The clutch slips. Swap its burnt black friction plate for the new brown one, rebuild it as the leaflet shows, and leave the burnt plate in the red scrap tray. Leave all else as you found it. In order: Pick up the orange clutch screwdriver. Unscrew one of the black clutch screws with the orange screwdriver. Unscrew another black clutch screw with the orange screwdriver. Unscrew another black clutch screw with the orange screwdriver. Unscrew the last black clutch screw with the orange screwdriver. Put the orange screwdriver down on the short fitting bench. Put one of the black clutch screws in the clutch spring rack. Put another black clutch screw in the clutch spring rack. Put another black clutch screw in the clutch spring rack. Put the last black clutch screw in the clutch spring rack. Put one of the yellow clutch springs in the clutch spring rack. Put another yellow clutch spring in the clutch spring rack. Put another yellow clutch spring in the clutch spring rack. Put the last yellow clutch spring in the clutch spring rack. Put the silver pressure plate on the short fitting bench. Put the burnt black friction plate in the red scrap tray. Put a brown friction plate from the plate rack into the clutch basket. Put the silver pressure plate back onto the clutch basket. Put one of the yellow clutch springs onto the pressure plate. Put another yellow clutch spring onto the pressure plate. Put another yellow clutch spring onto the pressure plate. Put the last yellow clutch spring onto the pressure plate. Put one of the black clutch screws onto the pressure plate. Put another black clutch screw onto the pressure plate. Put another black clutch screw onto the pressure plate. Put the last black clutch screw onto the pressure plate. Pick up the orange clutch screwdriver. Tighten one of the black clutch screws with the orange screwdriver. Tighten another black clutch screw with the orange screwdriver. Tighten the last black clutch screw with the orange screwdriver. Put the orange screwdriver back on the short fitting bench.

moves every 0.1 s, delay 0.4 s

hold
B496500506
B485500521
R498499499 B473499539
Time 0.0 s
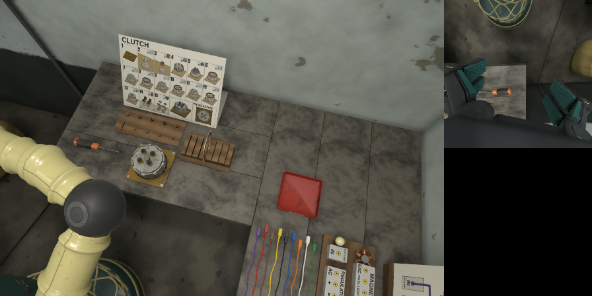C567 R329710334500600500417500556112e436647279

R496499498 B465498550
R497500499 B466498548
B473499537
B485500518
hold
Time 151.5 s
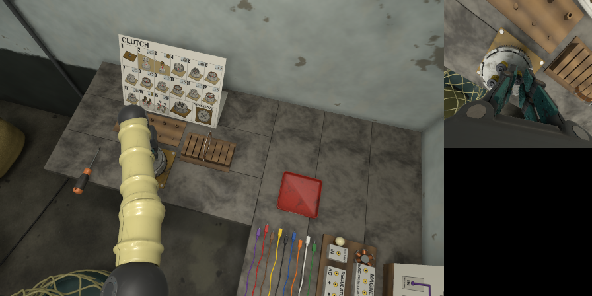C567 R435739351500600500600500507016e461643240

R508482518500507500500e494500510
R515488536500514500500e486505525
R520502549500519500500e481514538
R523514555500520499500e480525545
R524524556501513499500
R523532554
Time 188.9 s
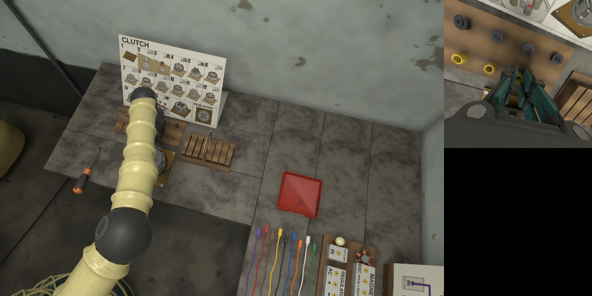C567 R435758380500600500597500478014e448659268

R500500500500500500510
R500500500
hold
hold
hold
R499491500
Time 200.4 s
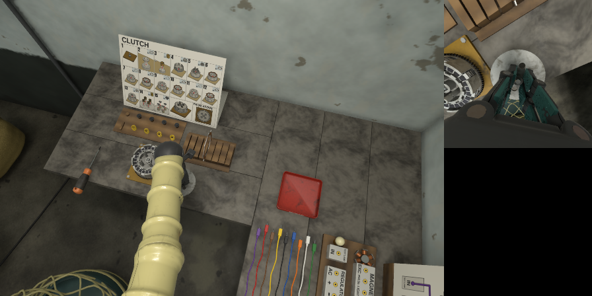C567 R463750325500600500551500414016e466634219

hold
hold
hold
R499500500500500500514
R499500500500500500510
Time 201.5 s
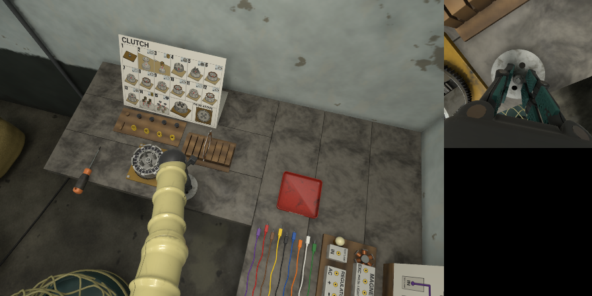C567 R463760325500600500551500414026e467638224

R499466500500501500540
R494459505500508500540
R488464513500517500540e484483504
R482479520499523500540e479485516
R478491522499528500540e475486525
R477497523500530500530
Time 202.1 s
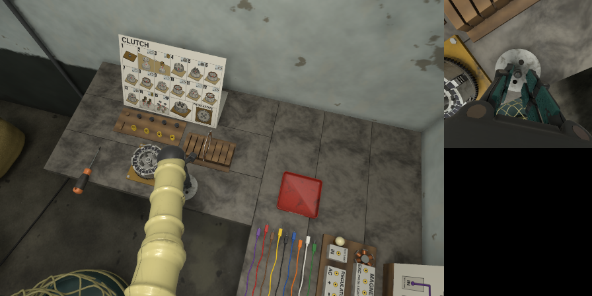C567 R463751325500600500549500413033e466635221

R477497523500530500500
R478497522500528500500
R481498519500525500500
R489499512500515500500
R496499504
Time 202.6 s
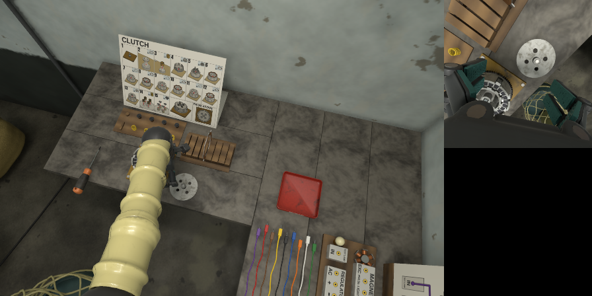C567 R453743335500600500509500400112e454627230

R500500499501500500500
hold
hold
R498508501
R497517501
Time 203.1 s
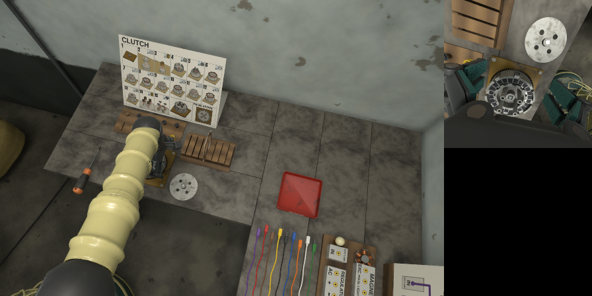C567 R446742343500600499473499404112e444624239

R497521501
R497518501
R497511500
R498506500
hold
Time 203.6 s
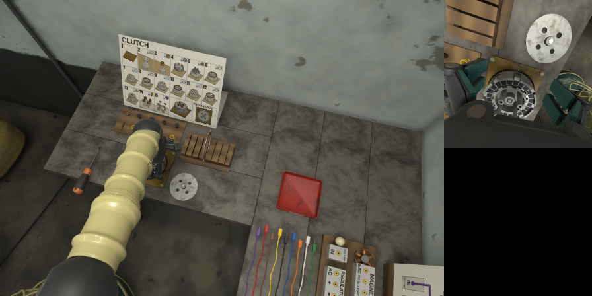C567 R445746343500600500474500403112e444625241

hold
R499500500500500500479
hold
hold
hold
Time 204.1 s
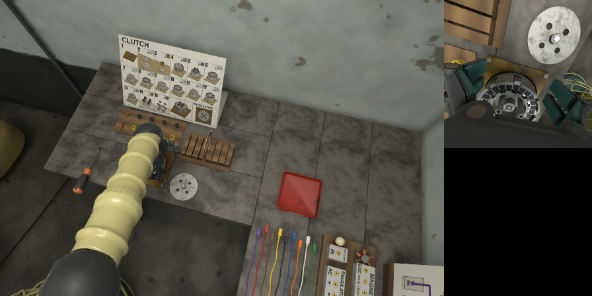C567 R444752343500600500474500403112e444627243

R498501501
hold
R498501501500499500495
hold
hold
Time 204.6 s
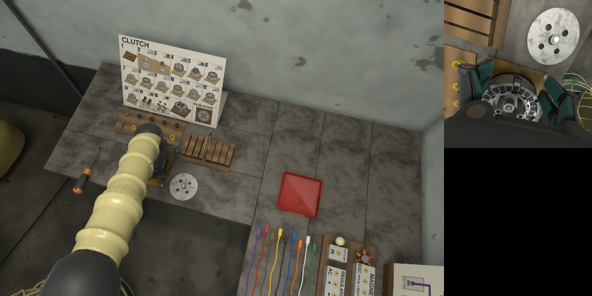C567 R445751343500600500474500404094e444626243

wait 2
R499501500
R500500500
R500497500
R500491500
R499477500
R501462500500501500500
R512454497499504500500
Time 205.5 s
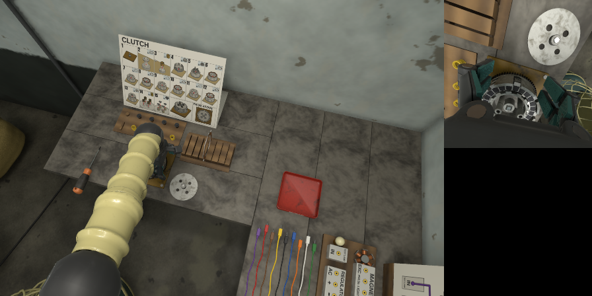C567 R445751343500600500474500403094e444627243

R526457493498508500500
R543474487498513499500e509497482
R555492483498517499500
R560500480498519499500
R559499480498519498500
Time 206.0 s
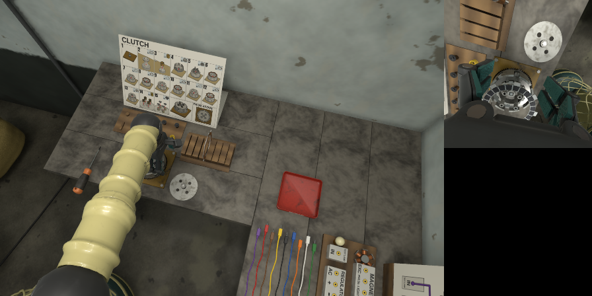C567 R447737343500600500472500404094e443621237

R558498480498518498500
R558499481497518498500
R559501481497519498500
R560501481498519498500
R560500481498518498500e516515499
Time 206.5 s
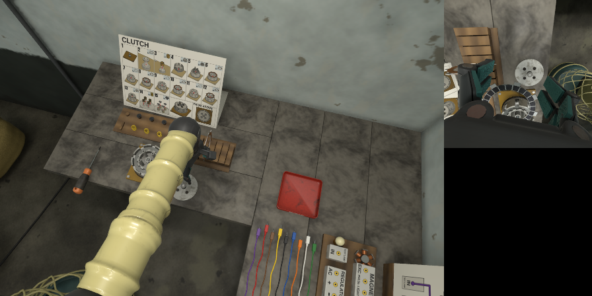C567 R478730333501600496441498419094e449622229

R561500481498518498500e517518501
R562500481498519498500e516520504
R561499481498519498500e515522506
R559499481498519498500e516524508
R558502481497519498500e516528510
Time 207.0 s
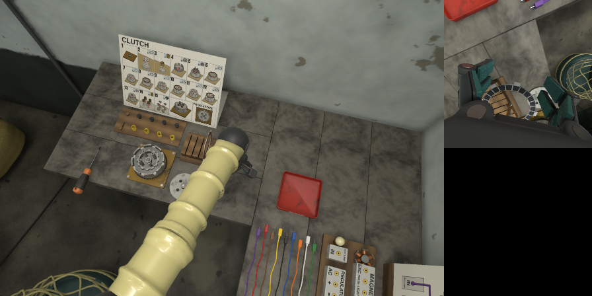C567 R511730322501600492417496444094e457628228

R557512481497521497500
R554522483497523497500
R550530485497525497500
R546535486497525498500
R538532488498522498500
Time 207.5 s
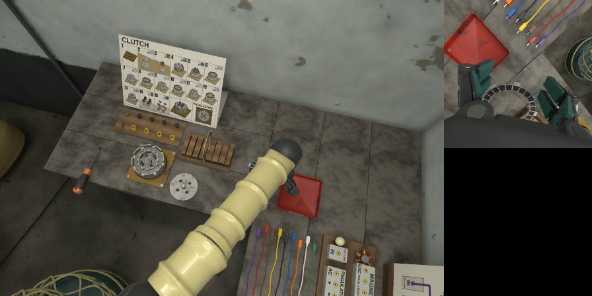C567 R540730313499599488404496474094e466641231

R529525491498517498500
R516512495499509498500
hold
hold
hold
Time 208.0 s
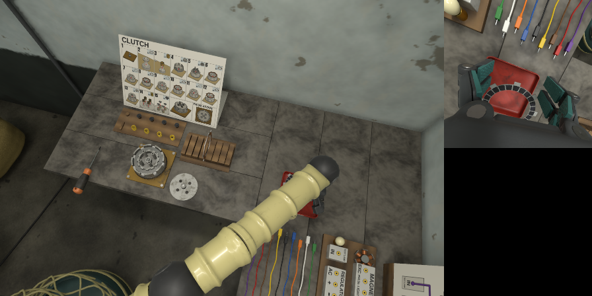C567 R568746304495598483402498521094e476668240

R500513498500501500500
R500525496
R499528496
R498522497500500500514
R497513498500500500512
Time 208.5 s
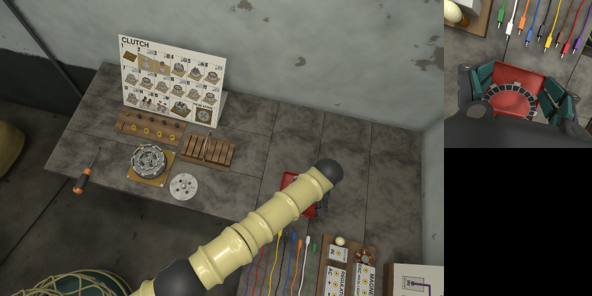C567 R571749303496598483403500526094e477675242

hold
hold
hold
hold
hold
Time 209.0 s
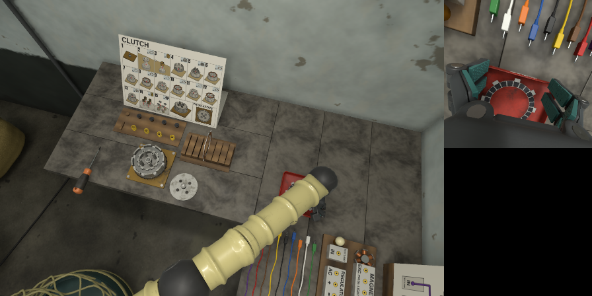C567 R571761301495598483404500527106e478678242

hold
hold
R499498501
hold
R499498500
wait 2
R498480501500499499500
R494461503499498499500
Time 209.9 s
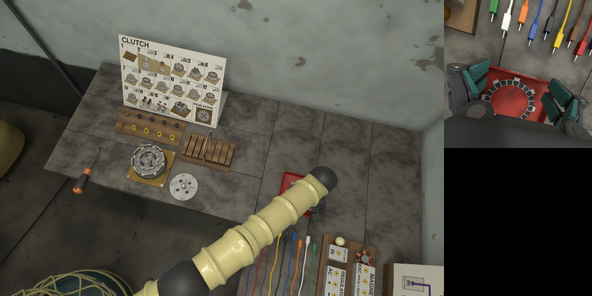C567 R570760302495598483404500527106e478678242

R481450511495495498500
R469451520490491497500
R461453528487488497500
R458455529487487496500
R459455529487487496500
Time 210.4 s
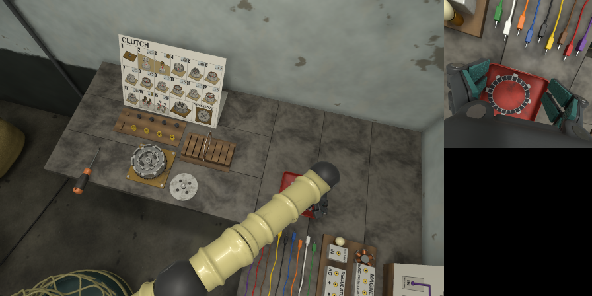C567 R569750302496598482403501524106e477673241

R461456528486487496503
R459462531484486496500
R456468533482484495500e461492533
R454480534480481495495
R453492534478478494500
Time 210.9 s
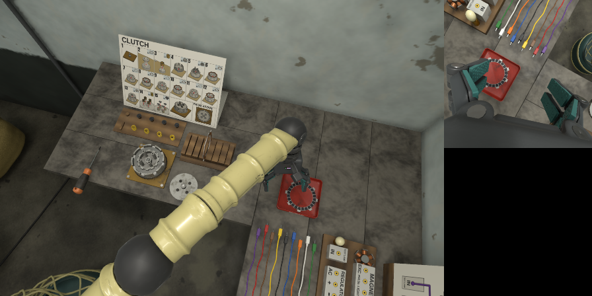C567 R551727315508593464401510504106e461656253

R454502533476478493500
R455506532476478493500
R456509530477478493500
R456510530478477493500
R456509531478478493500e451506524
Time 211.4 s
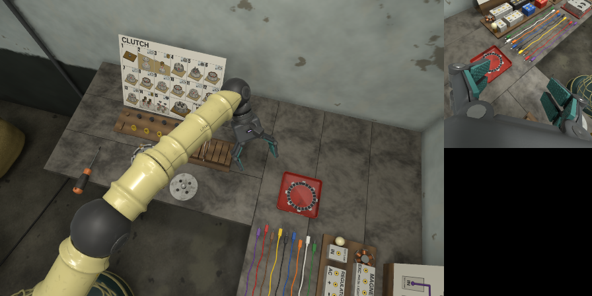C567 R525714334536572440408514462104e438651270

R456509533477478493500
R458512532477478494500
R458516531478478494500
R460523529478478493500e465511513
R462531527478478493500e487510507
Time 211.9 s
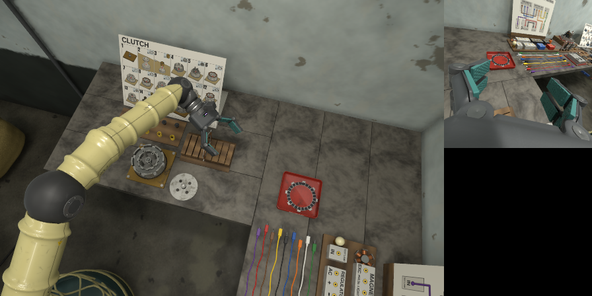C567 R502718351569538439434500425104e410653287

R469533522481481494500e501510504
R476528517485484496500e507510504
R487514510492491497500e505505501
R496504503
R501500500500500500500
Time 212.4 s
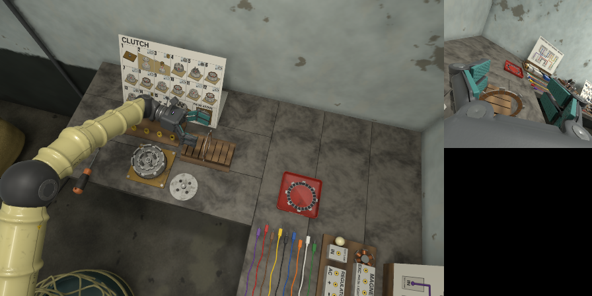C567 R480731367593506464467470410104e390658295

hold
R502500499
R511502497
R522504494
R526505493
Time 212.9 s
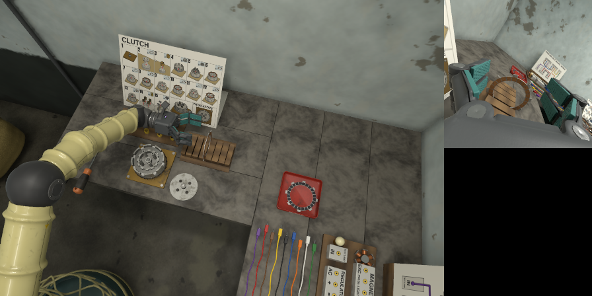C567 R475736371596500474476462411104e392661296

R523503494
R512501497
hold
hold
R500499500500500500487
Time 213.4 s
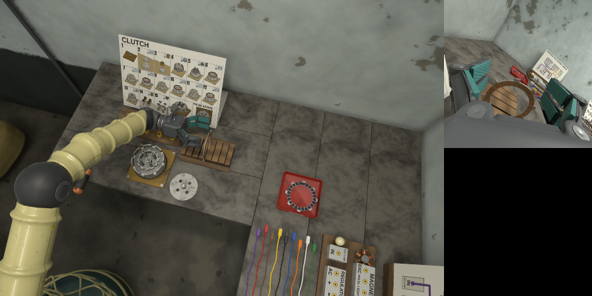C567 R484738368596500473475462411104e396662295

R500499500
hold
R499500500500500500495
hold
hold
hold
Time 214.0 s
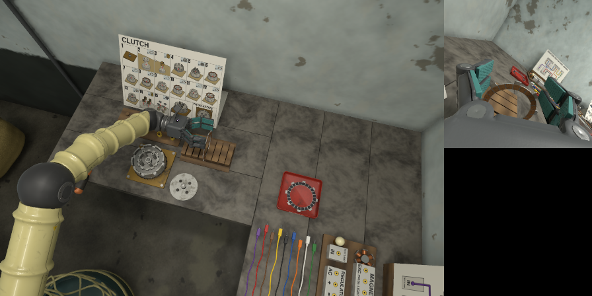C567 R486738368596500473475462411094e397663295

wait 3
R500500500
hold
hold
R500497500
R500492500e503494497
R500481500e501487494
R498471498500500501500e498478490
R490470495501498507500e497464483
R482475492502497514500e500453475
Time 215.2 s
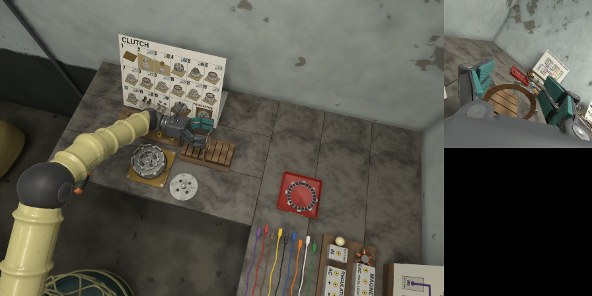C567 R486737368596500473475462411094e397663295

R481484491502496521500e510452469
R484494492502494526500e522455464
R486500493502494528500e531461461
R484501493503494529500e537467460
R482502494503494530500e541473460
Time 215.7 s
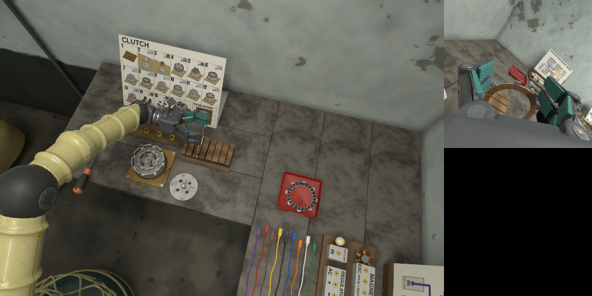C567 R481725366596514477484460410094e397648288

R480504494503493529500e545481461
R478507493503493529500
R475510492502493529500
R470512492502494530500
R465514491502494530500
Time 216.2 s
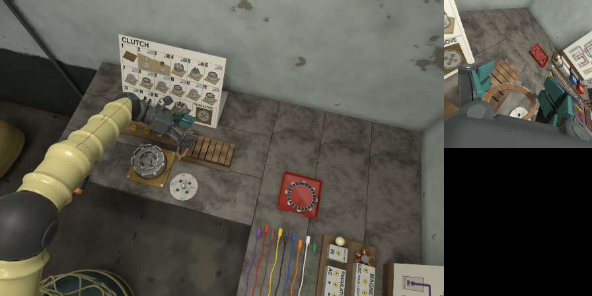C567 R473724362582556488512463408094e412628268

R461516490503493529500e550514470
R460518490503494528500
R468523492502495523500
R477528495501496517500
R487529498500498510500
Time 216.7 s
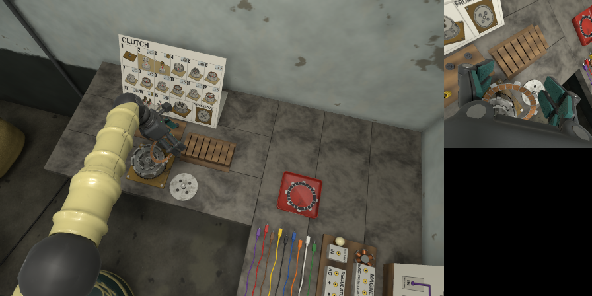C567 R456730358539592501541483410094e435625250

R497524500
R500514500
R500504500
hold
hold
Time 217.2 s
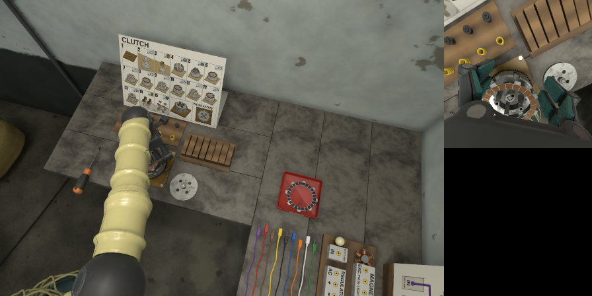C567 R443741355510599505550500414094e452635243

R499503500
R499506500499500501500
R499506500
R500505500
R499503500
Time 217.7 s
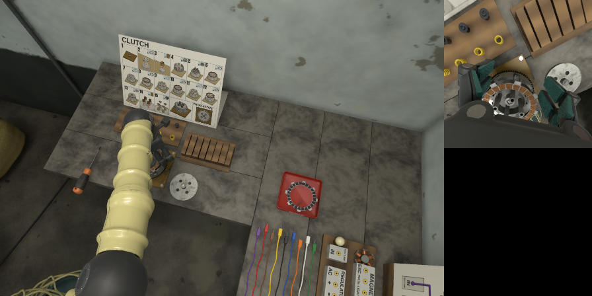C567 R443745355509599505550500413094e453636244

R499501500500499499514
R499500500500499499510
R499500500500500500500
hold
hold
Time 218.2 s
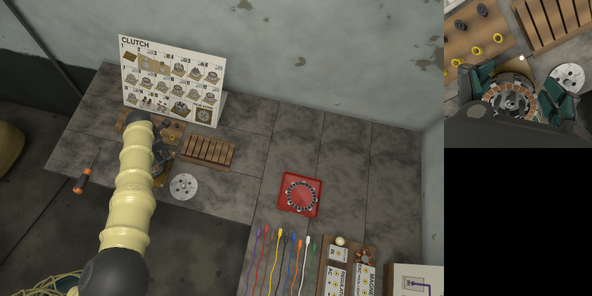C567 R443748355509600504550499413094e453638245

hold
R500490500
R501480497500500500460e503494490
R509476485500500500460
R519481472499500502460
R527492463498500505460
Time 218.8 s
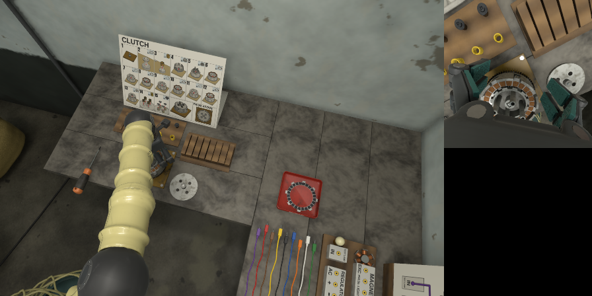C567 R443748355509600504550499414104e453638245

R530506460497499506460
R529518461497499505500
R525525464497500504500e526516472
R520525470
R515522477
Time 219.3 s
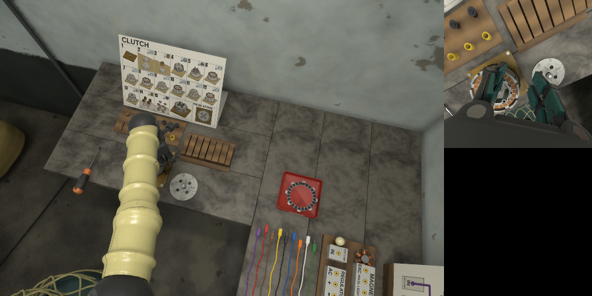C567 R450739344506600503550500414051e460635232

R507512487
R502503496
hold
hold
R499509499
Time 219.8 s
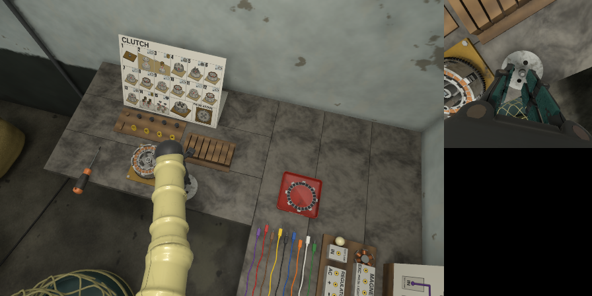C567 R462751327500600500551500414027e472641219

R498517499
R498521499
R499518499
R500512499
R500506500
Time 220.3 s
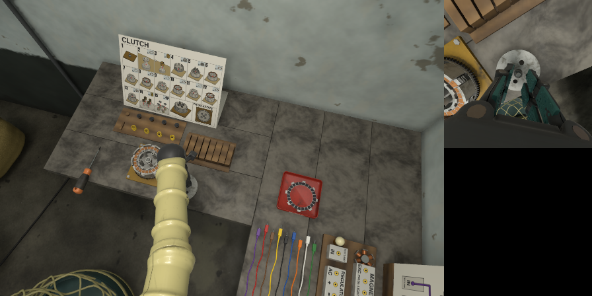C567 R463752326500600500551500414027e472642218

hold
hold
R500500500500501500473
hold
hold
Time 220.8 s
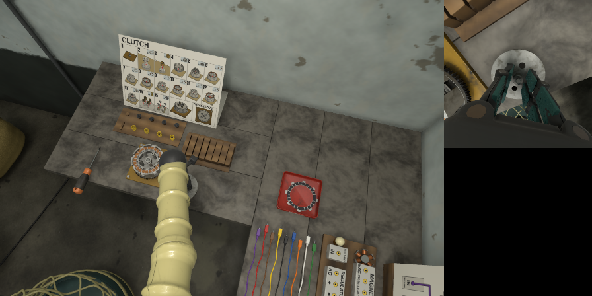C567 R463761325500600500551500414027e473644221

hold
hold
hold
R499484500e500496493
R498466501e498490488
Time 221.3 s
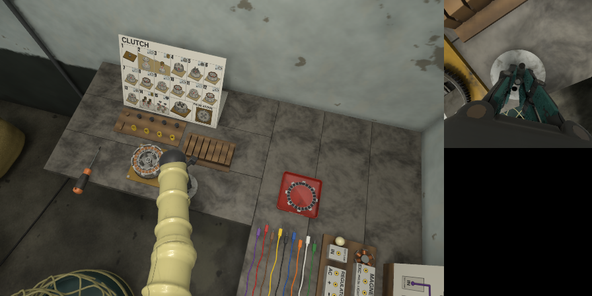C567 R463761325500600500550500414016e473644221

R496452502
R491449505
R480454513
R470463520
R462478525e481489523
R458491528e481494529
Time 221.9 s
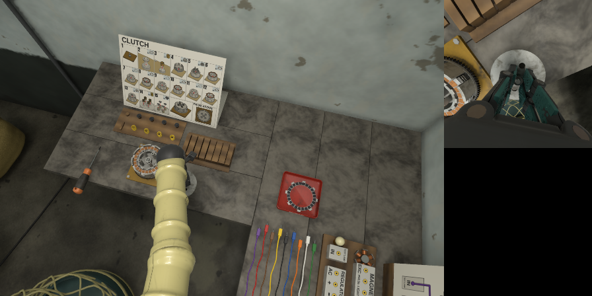C567 R462749326500600500550500413016e472640217

R456499530e478495534
R457501529e478497533
R465506523
R475510515
R488509508
